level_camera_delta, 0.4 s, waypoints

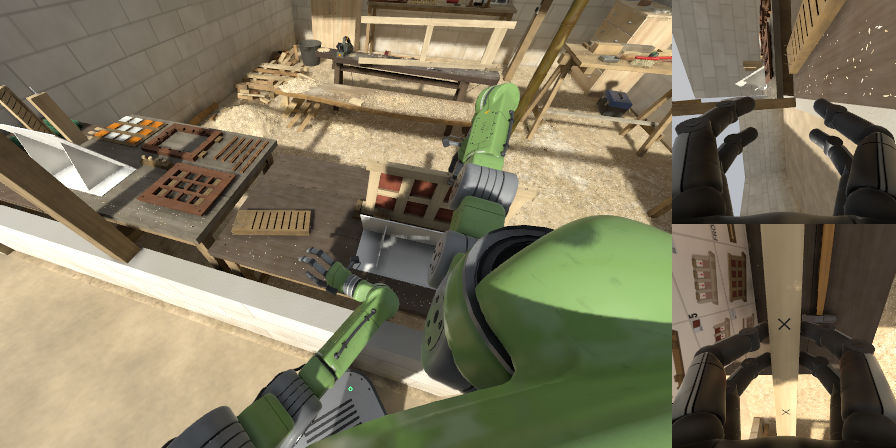R 404 532 617, -2 100 0, 28 0 96, 24, tips 18 -19 146, 18 21 146, -18 21 147, -18 -19 146. L -84 661 366, -80 22 56, 18 98 -13, 58, tips 18 37 146, 18 -37 146, -18 -37 146, -18 37 146. Base. Head -26 52. Camera 1548, 0 78 62, 100 0 0

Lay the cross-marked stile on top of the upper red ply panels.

R500501500500500500508t500493500i500506500m500506500r500493500 L500500500500500500501t500500500i500500500m500500500r500501500 B500500500
